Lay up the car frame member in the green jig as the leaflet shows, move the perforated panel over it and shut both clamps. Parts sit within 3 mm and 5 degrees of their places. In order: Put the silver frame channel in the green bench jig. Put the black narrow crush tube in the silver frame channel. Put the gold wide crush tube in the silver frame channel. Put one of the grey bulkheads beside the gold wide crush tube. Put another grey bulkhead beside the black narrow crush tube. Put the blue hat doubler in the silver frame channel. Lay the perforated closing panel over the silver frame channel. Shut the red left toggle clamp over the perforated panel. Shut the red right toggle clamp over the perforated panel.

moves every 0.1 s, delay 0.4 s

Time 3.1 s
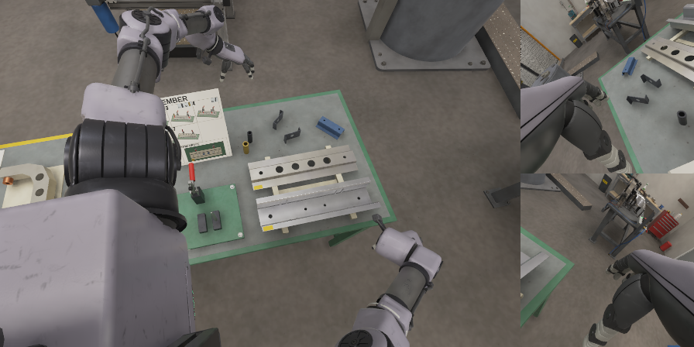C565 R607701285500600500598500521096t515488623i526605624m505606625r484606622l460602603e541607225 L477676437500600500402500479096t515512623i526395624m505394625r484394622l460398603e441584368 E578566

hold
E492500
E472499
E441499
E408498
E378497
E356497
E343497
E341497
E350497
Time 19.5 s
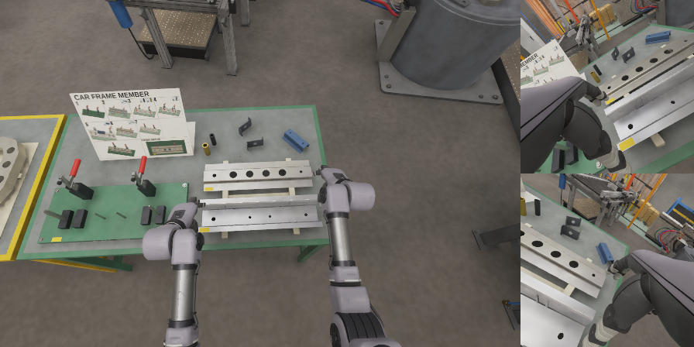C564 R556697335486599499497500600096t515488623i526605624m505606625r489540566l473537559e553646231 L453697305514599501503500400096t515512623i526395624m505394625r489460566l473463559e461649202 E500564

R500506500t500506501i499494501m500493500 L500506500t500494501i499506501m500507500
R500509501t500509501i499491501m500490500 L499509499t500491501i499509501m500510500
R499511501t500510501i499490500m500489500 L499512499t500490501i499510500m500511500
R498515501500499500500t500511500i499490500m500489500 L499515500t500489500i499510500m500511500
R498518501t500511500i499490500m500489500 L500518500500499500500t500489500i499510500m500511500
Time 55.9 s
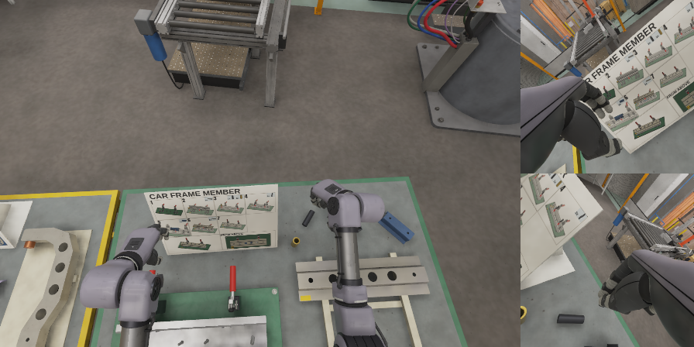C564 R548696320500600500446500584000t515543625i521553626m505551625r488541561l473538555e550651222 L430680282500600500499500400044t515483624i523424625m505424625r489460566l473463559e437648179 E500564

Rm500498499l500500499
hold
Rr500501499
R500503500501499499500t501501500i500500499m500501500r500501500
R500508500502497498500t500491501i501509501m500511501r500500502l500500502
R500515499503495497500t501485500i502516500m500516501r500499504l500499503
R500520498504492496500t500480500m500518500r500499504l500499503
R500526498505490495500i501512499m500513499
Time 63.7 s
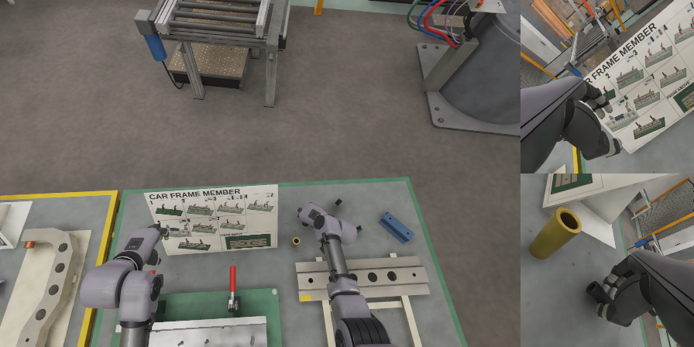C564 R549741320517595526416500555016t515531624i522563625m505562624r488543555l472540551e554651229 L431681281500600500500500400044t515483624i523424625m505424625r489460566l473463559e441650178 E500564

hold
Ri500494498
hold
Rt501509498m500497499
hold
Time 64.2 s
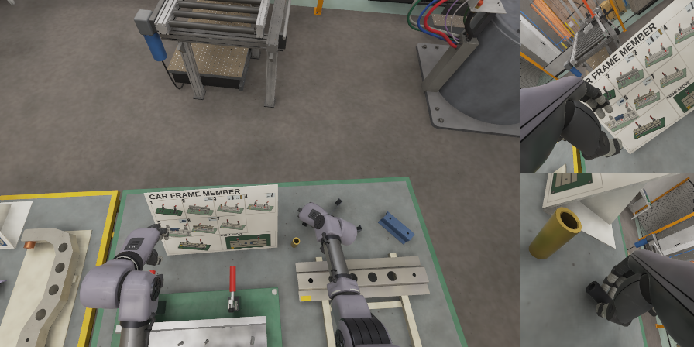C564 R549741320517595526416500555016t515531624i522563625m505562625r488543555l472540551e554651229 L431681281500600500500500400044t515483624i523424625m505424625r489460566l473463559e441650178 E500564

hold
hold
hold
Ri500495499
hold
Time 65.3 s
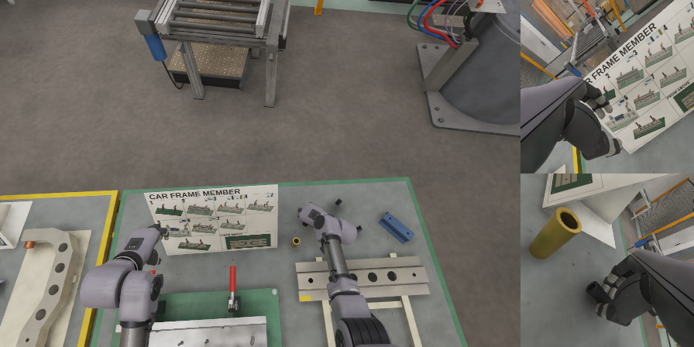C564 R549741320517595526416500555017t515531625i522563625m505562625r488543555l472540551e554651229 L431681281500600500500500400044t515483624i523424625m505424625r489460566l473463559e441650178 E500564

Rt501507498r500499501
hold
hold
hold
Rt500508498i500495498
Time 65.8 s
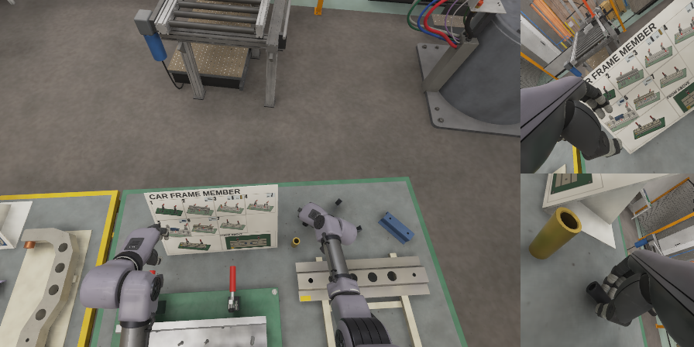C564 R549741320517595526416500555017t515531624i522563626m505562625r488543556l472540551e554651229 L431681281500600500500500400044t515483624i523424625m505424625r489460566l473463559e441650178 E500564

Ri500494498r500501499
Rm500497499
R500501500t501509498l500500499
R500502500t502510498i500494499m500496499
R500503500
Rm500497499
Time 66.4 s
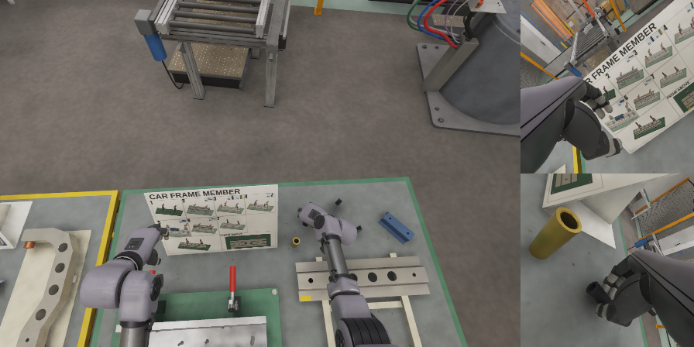C564 R549741320517595526416500555017t514531624i522563625m505562625r488543556l472540552e554651229 L431681281500600500500500400044t515483624i523424625m505424625r489460566l473463559e441650178 E500564

Rt501508497m500498499
Rt500506498i500495498l500500501
Rt500505499i500496499m500499500r500499501
Rr500499502l500499502
R500501500t501505499i500497499r500499501
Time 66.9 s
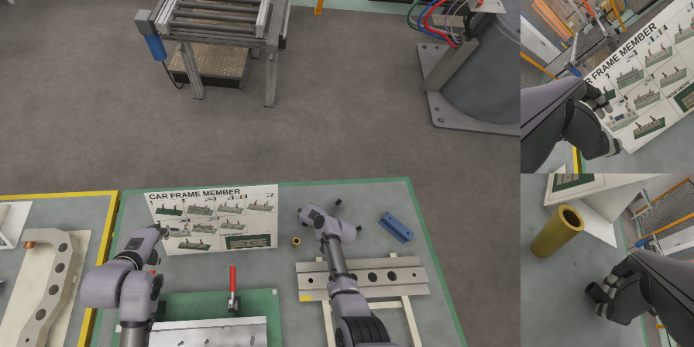C564 R549742320517595526416500554016t515531625i522563626m505562625r488543556l472540551e554651229 L431681281500600500500500400044t515483624i523424625m505424625r489460566l473463559e441650178 E500564

Rt500502500i500499500m500499500r500501500l500500499
Rt500500499i500500499m500500499r500501499
Rt500499500i500501500m500501500r500501499
hold
Rt500499500i500501500m500502500
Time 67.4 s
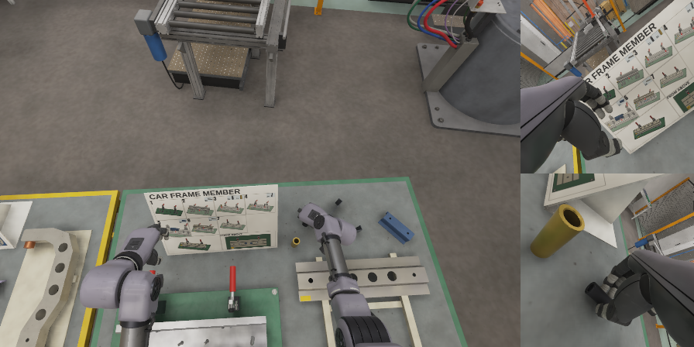C564 R549742320517595526416500555018t515530625i522563626m505562625r488543557l472539552e554651230 L431681281500600500500500400044t515483624i523424625m505424625r489460566l473463559e441650178 E500564

Rt500496500i500503500m500504500
Rt500495500i501505500m500506500r500498503l500499503
Rt500496500r500498506l500499504
Rr500497507l500499505
Rr500499505l500499505
Rt501500500r500499504l500499504
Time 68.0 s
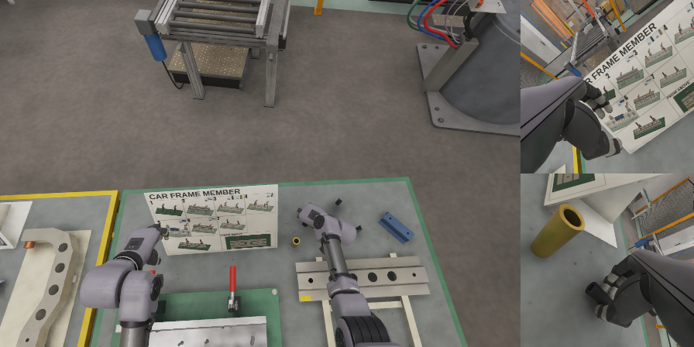C564 R549742320517595526416500555024t514527625i522566626m505565625r488543557l472540551e554651230 L431681281500600500500500400044t515483624i523424625m505424625r489460566l473463559e441650178 E500564

Rl500499503
hold
hold
R500500500498500502500
R501500500494500504500
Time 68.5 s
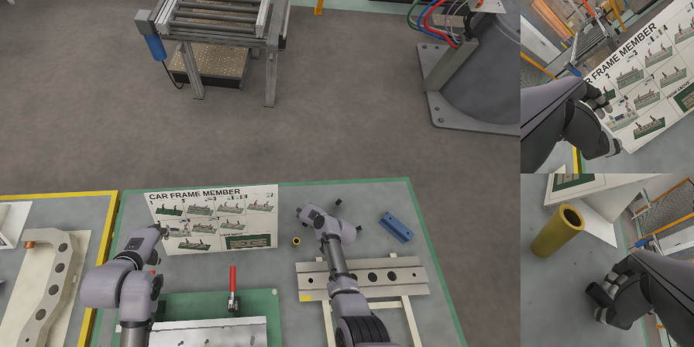C564 R549742320517595526416500555030t515524625i522569626m505569625r489540565l473538558e554651230 L431681281500600500500500400044t515483624i523424625m505424625r489460566l473463559e441650178 E500564

R501499501491500506500
R501499501489500508500
R501500501488500508500
R501500501488500507500
R500499501491500506500
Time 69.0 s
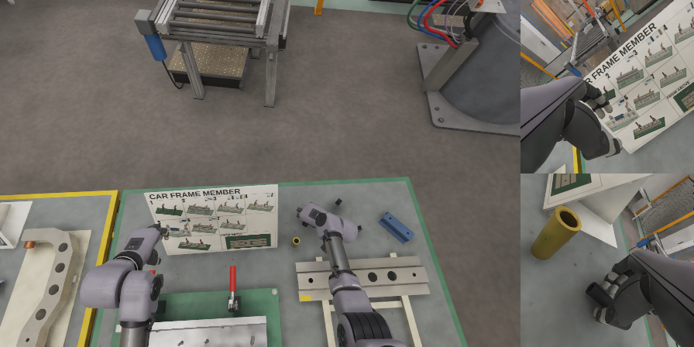C564 R549742319512597519416500555030t515524625i522569626m505569625r489540566l473537559e556650233 L431681281500600500500500400044t515483624i523424625m505424625r489460566l473463559e441650178 E500564

R500500500493500505500
hold
R500502500
hold
hold
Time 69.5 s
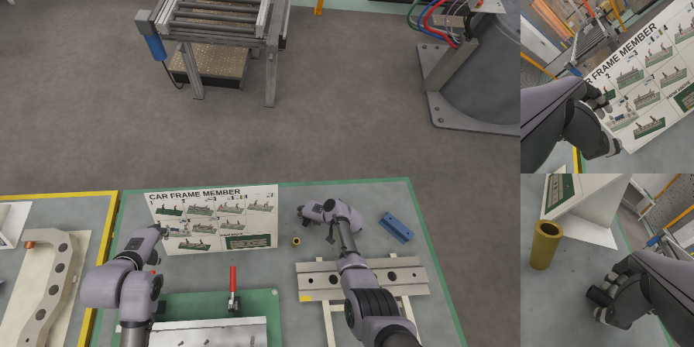C564 R549743319501600501416500555030t515524625i522569626m505569625r489540566l473537559e560646245 L431681281500600500500500400044t515483624i523424625m505424625r489460566l473463559e441650178 E500564

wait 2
Rt500504500i500496500m500497501
Rt500506500i499494500m500496501
Ri499494500m500495500
Rt500505500i499495500m500494500
Rt500501499i500498499m500499499
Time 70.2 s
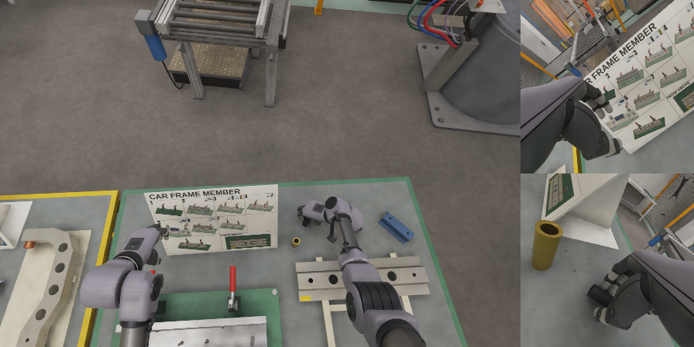C564 R549743319500600500416500555030t515524625i522569626m505569625r489540566l473537559e560645246 L431681281500600500500500400044t515483624i523424625m505424625r489460566l473463559e441650178 E500564

Rt500509497i500495498m500496498r500500499l500500499
Rt501517494i499492497m500493496r500500497l500500498
Rt502520493i499490497m500491496l500500497
Rt503521493i499489497m500490496r500500497
Ri499488496r500500497l500500498
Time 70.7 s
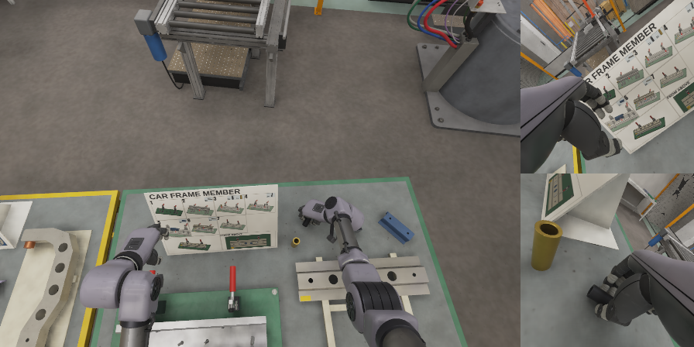C564 R549743319500600500416500555020t515529625i522563625m505564625r489540566l473537559e560645246 L431681281500600500500500400044t515483624i523424625m505424625r489460566l473463559e441650178 E500564

Rl500500498
Ri499489496r500500497l500500498
Rt502519494m500491497r500501497l500500498
R500499501
R500497501t502518494i499491497m500492497r500501498l500501498
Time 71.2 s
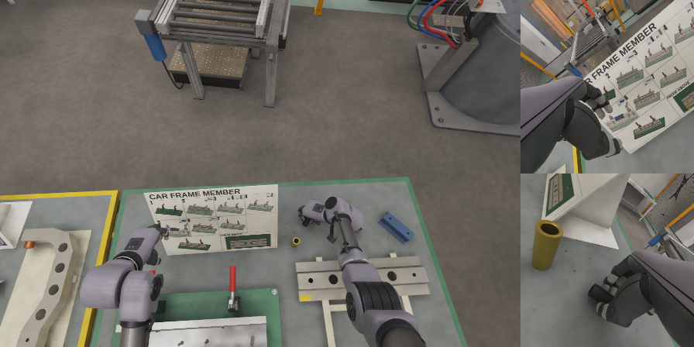C564 R549743319500600500416500555016t515532624i522562625m505563624r489540561l473537556e560645246 L431681281500600500500500400044t515483624i523424625m505424625r489460566l473463559e441650178 E500564

R500494500t502517494m500493497r500501498
R500492499t502516495
R500491499i499492497r500501499l500501499
R500490501t502515495r500502499
R500492500l500501499
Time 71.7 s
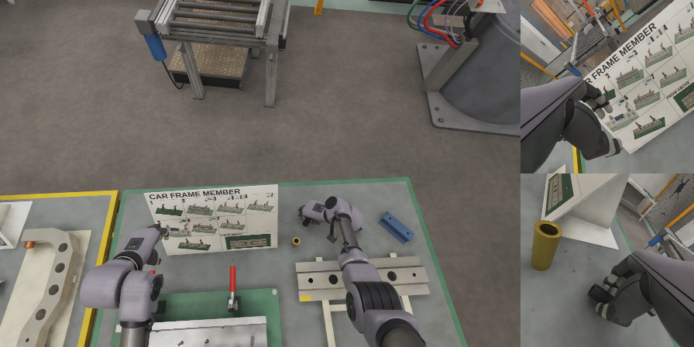C564 R549742319500600500416500555016t515531624i522562625m505563625r488541557l473538553e560645245 L431681281500600500500500400044t515483624i523424625m505424625r489460566l473463559e441650178 E500564

Rl500501499
R500499500t502516495i499491498l500501499
hold
Rt502517494
R500497500t501517495
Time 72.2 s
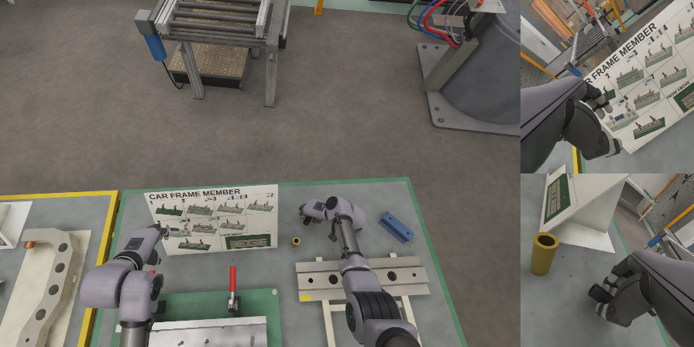C564 R549738319500600500416500555016t515531624i522562625m505563625r488543556l472539551e560647241 L431681281500600500500500400044t515483624i523424625m505424625r489460566l473463559e440650178 E500564

R500494500t501516495
R500489500t501515495
R500484500i499492497m500493497
R500479501499501501500t502514496
R501475501498502503500m500494497
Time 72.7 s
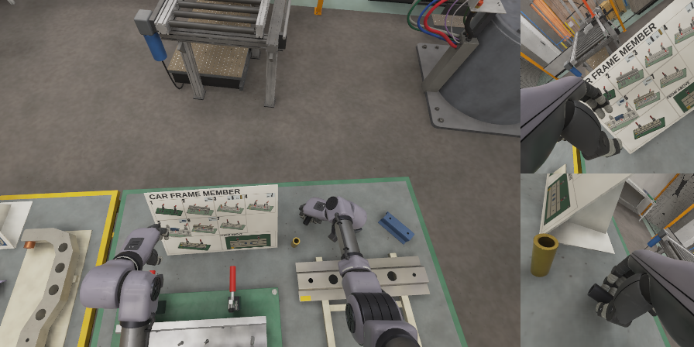C564 R549737319500600500416500555016t515532624i522562625m505563625r488543555l472540551e560648240 L431681281500600500500500400044t515483624i523424625m505424625r489460566l473463559e440650178 E500564

R502472502496504507500
R503472501493507512500
R502472500492508515500t502516495m500493498
R501472498491508516500
R498473495491508516500
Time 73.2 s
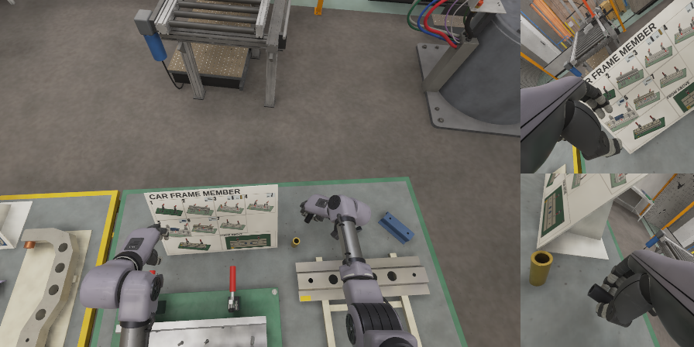C564 R549727319497600498417498556016t515531624i522562625m505563625r488543555l472540551e561650235 L431681281500600500500500400044t515483624i523424625m505424625r489460566l473463559e440650178 E500564

R494476493491509515500
R491478489491509516500
R489482486491508516500
R488485483491508516500
R486489482491509516500
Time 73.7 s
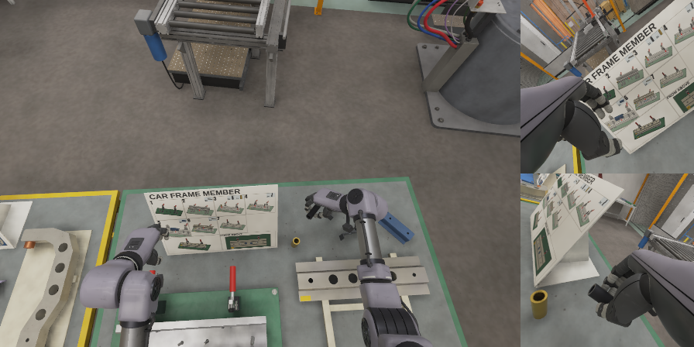C564 R548713317470595486428488569016t515531624i522562625m505563625r488543555l472540551e570650232 L431681281501600500500500400044t515483624i523424625m505424625r489460566l473463559e440650178 E500564

R485492480491509516500t502515496
R484493480491509516500
R483495480492508515500
R483496480492508515500
R483497479491508516500t501514496i499493498m500494497
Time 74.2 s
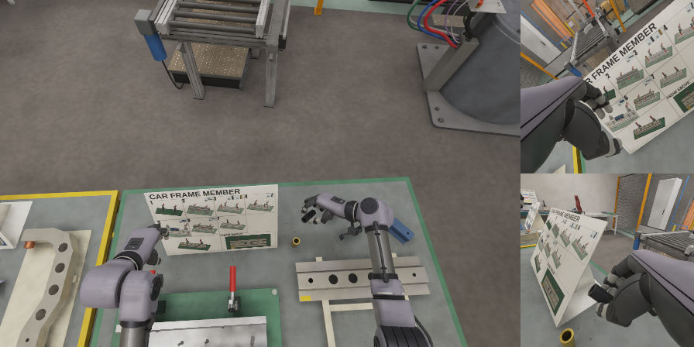C564 R541704309443579479445482581016t515531624i522562625m505563625r488543555l472540551e574652222 L431681281500600500500500400044t515483624i523424625m505424625r489460566l473463559e440650178 E500564

R483497479491509516500t501513496
R483498479491509515500m500495497
R482498479492509516500
R482498478492508516500
R483497478491508516500
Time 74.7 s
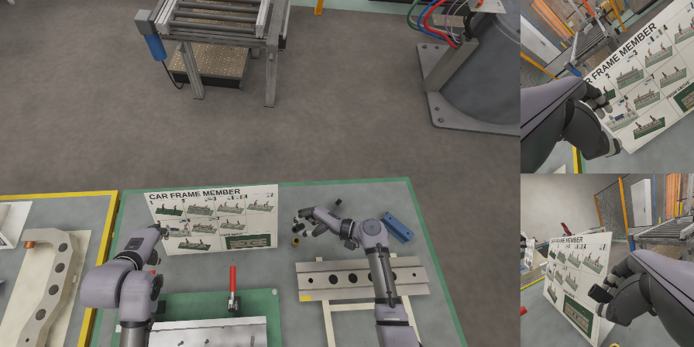C564 R531701298421557478463483591016t515531624i522562625m505562625r488543555l472540551e574653209 L431681281500600500500500400044t515483624i523424625m505424625r489460566l473463559e440650178 E500564

R484497479491508515500t502514496m500493498
R483497480492508514500
R485498483493507512500
R487498485494506511500
R490498488495505509500
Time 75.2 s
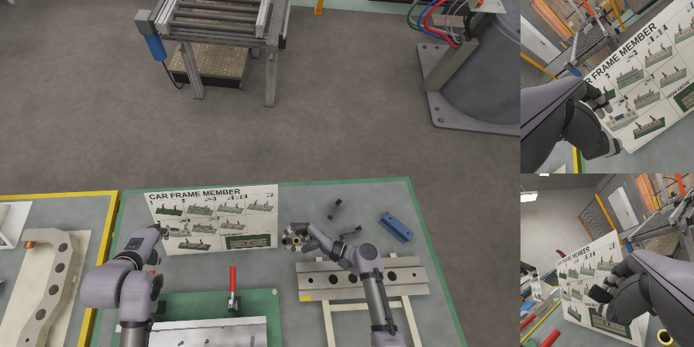C564 R521699282406529485481491598016t515531624i522562625m505563624r488543555l472540551e571654191 L431682275500600500501500400044t515483624i523424625m505424625r489460566l473463559e441650173 E500564

R493499491497503506500
R496499495498502504500
hold
hold
R500500500
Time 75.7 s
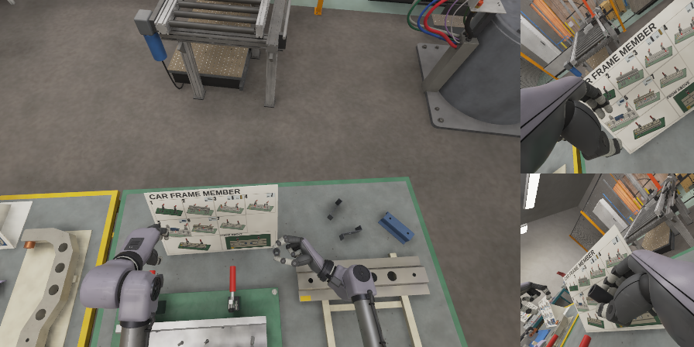C564 R514696279401509494494499600016t515531624i522562625m505563625r488543555l472540551e566652188 L431681281500600500500500400044t515483624i523424625m505424625r489460566l473463559e441650178 E500564

hold
B497501500
B488503500
B475507500
Rt502513496m500494497 B463511500
B453514500
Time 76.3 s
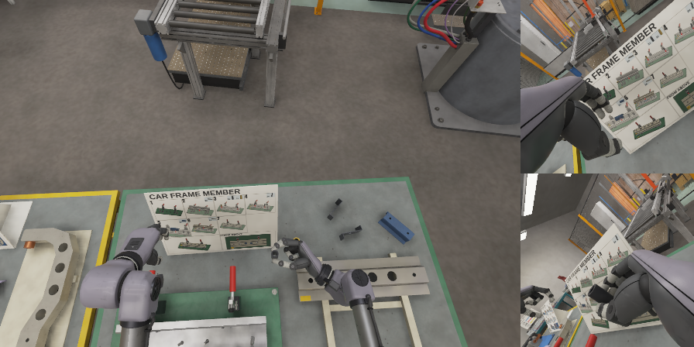C564 R514696278400507495495500600016t515531624i522562625m505563625r488543555l472540551e565652187 L431681281500600500500500400044t515483624i523424625m505424625r489460566l473463559e440650178 E500564

B444516500
B438517500
Rt502514496 B437518500
B439517501
B444516501
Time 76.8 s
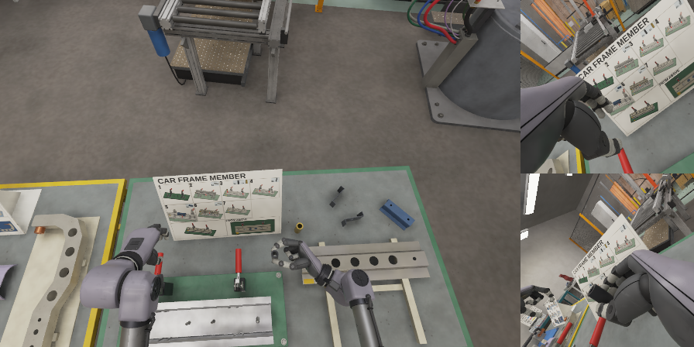C564 R509696272400507495495500600016t515531624i522562625m505563624r488543555l472540551e561652181 L427681275500600500500500400044t515483624i523424625m505424625r489460566l473463559e436650172 E500564

B451514500
B461511500
B473508500
B486504500
hold
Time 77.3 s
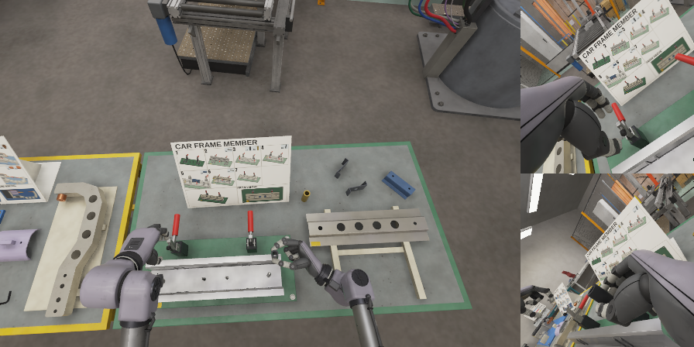C565 R511696272400507497497501600016t515531624i522562625m505563624r488543555l472540551e562652180 L429681275500600500499500400044t515483624i523424625m505424625r489460566l473463559e437649173 E500564

hold
hold
hold
hold
hold
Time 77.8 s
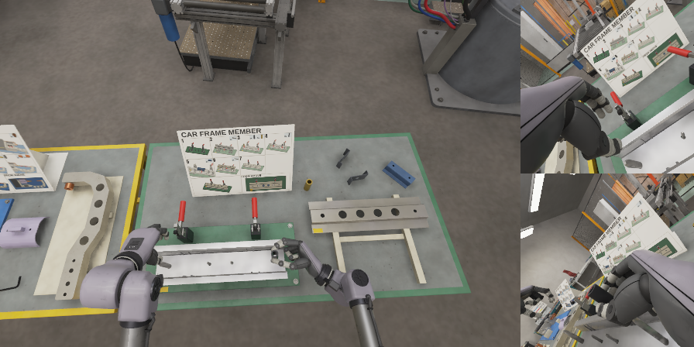C564 R512697276400507495495500600016t515531624i522562625m505563624r488543555l472540551e565653186 L430682279500600500501500400044t515483624i523424625m505424625r489460566l473463559e439651176 E500564

R500500500
R500502500500500502500
R500504500500500503500
R499505499500500504500
R499505499500500503500
R500505499500500502500
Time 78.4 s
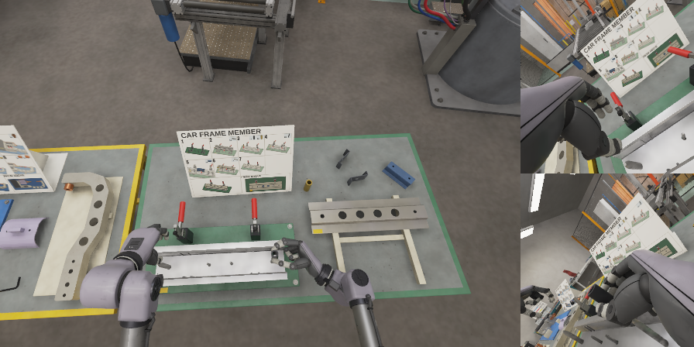C564 R508698278400506496496500600016t515531624i522562625m505563624r488543555l472540551e560654187 L426683281500600500500500400044t515483624i523424625m505424625r489460566l473463559e435652178 E500564

R500505500
R500505500
R499506500
R500506500
R500505500
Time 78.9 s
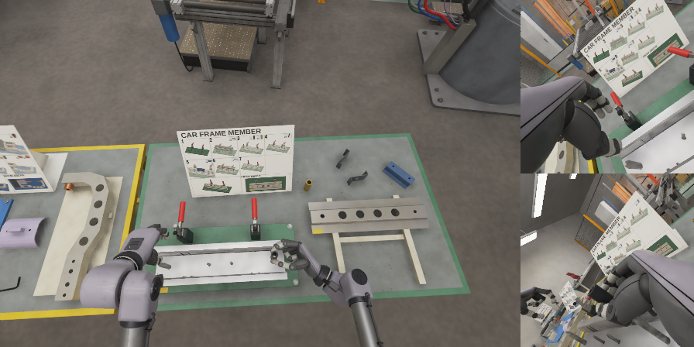C564 R508701278400501496496500600016t515531624i522562625m505563624r488543555l472540551e560655190 L426683281500600500500500400044t515483624i523424625m505424625r489460566l473463559e435652178 E500564

R500505500
R500506500
R500506500
R500505500
R500505500
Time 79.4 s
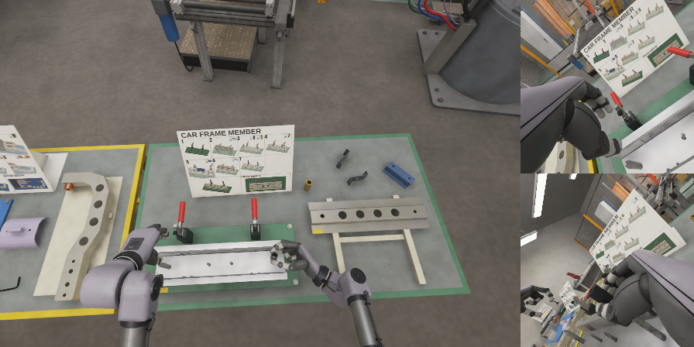C564 R508704278400501496496500600016t515531624i522562625m505563624r488543555l472540551e560655192 L426683281500600500500500400044t515483624i523424625m505424625r489460566l473463559e435652178 E500564

R500505501
R500506501
R500505500
R500505500t503515495m500495498
R500505500
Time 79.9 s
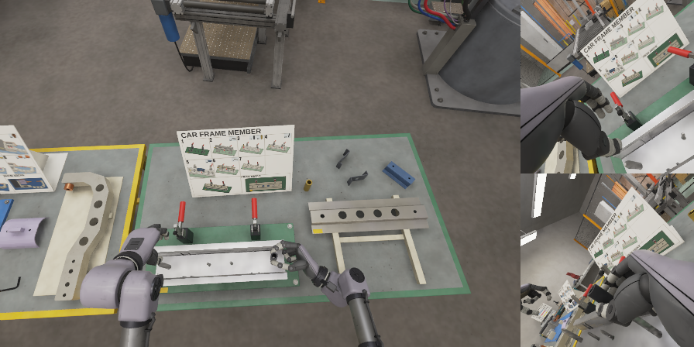C564 R508707278400501496496500600016t515531624i522562625m505563624r488543555l472540551e560655195 L426683281500600500500500400044t515483624i523424625m505424625r489460566l473463559e435652178 E500564

R500506500
R500506500
R500506500t502515495i499491497m500494498
R500506500m500493498
R500506500
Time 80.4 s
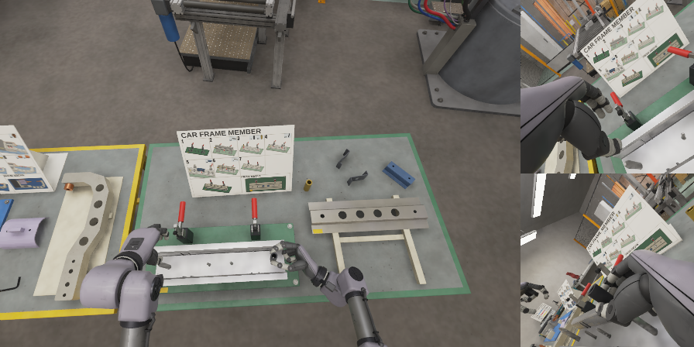C564 R508710278400501496496500600016t516532624i522563625m505563625r488543555l472540551e560656197 L426683281500600500500500400044t515483624i523424625m505424625r489460566l473463559e435652178 E500564

R500505500
R500505500
R500506500
R500506500
R500505500
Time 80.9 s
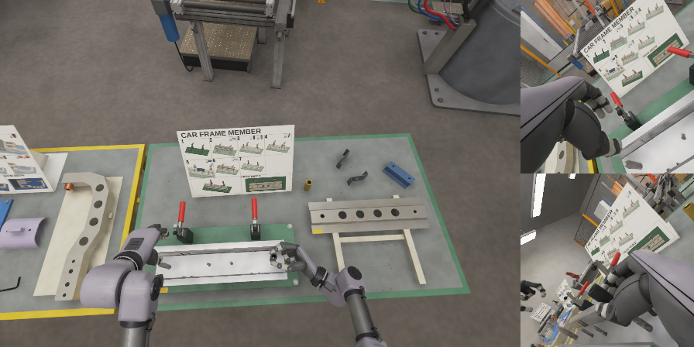C564 R508713278400501496496500600016t516532624i522563625m505563625r488543555l472540551e560656200 L426683281500600500500500400044t515483624i523424625m505424625r489460566l473463559e435652178 E500564

R500505500t501514495
R500506500
R500506500
R500505500
R500506500t502517495
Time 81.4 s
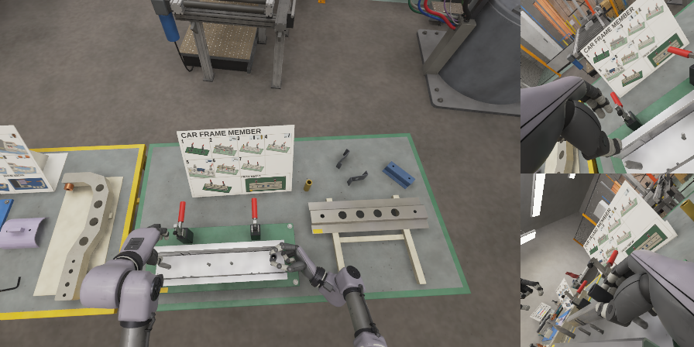C564 R508716278400501496496500600016t516532624i522562625m505563625r488543555l472540551e560656204 L426683281500600500500500400044t515483624i523424625m505424625r489460566l473463559e435652178 E500564

R500505500i499491497m500493497
R500503501
R500501500
hold
hold
